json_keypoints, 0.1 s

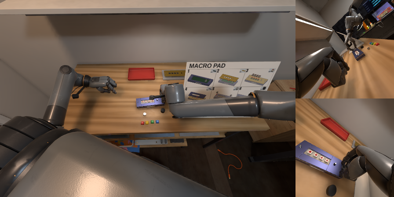R 493 83 43, 0 0 -100, 93 36 0, 17, tips 17 30 124, 25 64 125, 6 63 124, -13 40 66. L 420 359 65, 25 -47 -85, -40 75 -53, 0, tips 23 -44 81, 23 -47 124, 6 -44 75, -13 -41 67. Head 22 56. Camera 116 26 593, 52 21 -83, 37 -93 0
{"right": {"points": [493.9, 82.6, 162.9, 476.3, 76.5, 42.9, 510.7, 89.9, 42.8], "thumb": [16.5, 30.3, 123.7], "index": [25.0, 64.0, 124.9], "middle": [5.6, 63.5, 124.2], "ring": [-13.1, 40.2, 65.9]}, "left": {"points": [389.4, 414.5, 167.3, 415.6, 366.1, 60.2, 423.7, 351.2, 70.8], "thumb": [23.2, -44.1, 80.6], "index": [23.4, -46.8, 123.7], "middle": [5.6, -44.0, 74.6], "ring": [-13.1, -40.6, 66.9]}, "head": [0.382, 0.978]}

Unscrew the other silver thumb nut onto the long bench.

{"right": {"points": [494.0, 84.2, 162.9, 475.3, 82.8, 43.0, 512.4, 85.7, 42.9], "thumb": [16.6, 30.0, 123.7], "index": [24.8, 63.9, 124.9], "middle": [5.6, 63.6, 124.1], "ring": [-13.1, 40.2, 66.8]}, "left": {"points": [389.5, 415.0, 167.7, 415.7, 366.5, 60.7, 423.7, 351.6, 71.3], "thumb": [23.4, -43.8, 80.6], "index": [23.7, -46.3, 123.5], "middle": [5.6, -43.6, 75.2], "ring": [-13.2, -40.6, 66.8]}}
